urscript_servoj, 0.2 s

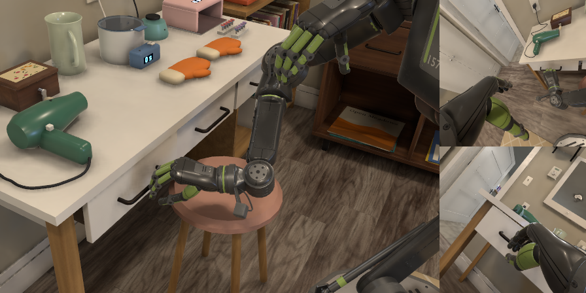R joints 46 28 -94 78 146 81 -62, 589 -212 28, 65 -27 -71, 66 -25 71, 10, tips 15 35 124, 21 59 125, 4 59 126, -13 60 121, -27 61 109. L joints 119 11 -87 121 83 -95 110, 359 -50 385, 0 0 -100, -100 0 0, 96, tips 15 12 123, 21 -106 124, 4 -106 125, -13 -107 122, -28 -104 102. Torso joints 339. Camera 727 600 706, -26 -79 -55, -96 28 5
servoj([0.7991, 0.4862, -1.6440, 1.3635, 2.5464, 1.4162, -1.0811]) # right
rq_move(229) # right
set_thumb([0.015, 0.035, 0.124]) # right
set_index([0.021, 0.059, 0.125]) # right
set_middle([0.004, 0.059, 0.126]) # right
set_ring([-0.013, 0.060, 0.121]) # right
set_little([-0.027, 0.061, 0.109]) # right
servoj([2.0761, 0.1956, -1.5230, 2.1136, 1.4474, -1.6571, 1.9161]) # left
rq_move(0) # left
set_thumb([0.015, 0.012, 0.123]) # left
set_index([0.021, -0.106, 0.124]) # left
set_middle([0.004, -0.106, 0.125]) # left
set_ring([-0.013, -0.107, 0.122]) # left
set_little([-0.028, -0.104, 0.102]) # left
set_torso([0.339])

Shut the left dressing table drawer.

servoj([0.8047, 0.4901, -1.6365, 1.3364, 2.5452, 1.3853, -1.0745]) # right
set_thumb([0.015, 0.034, 0.124]) # right
set_index([0.021, 0.060, 0.126]) # right
set_ring([-0.013, 0.063, 0.123]) # right
set_little([-0.028, 0.062, 0.109]) # right
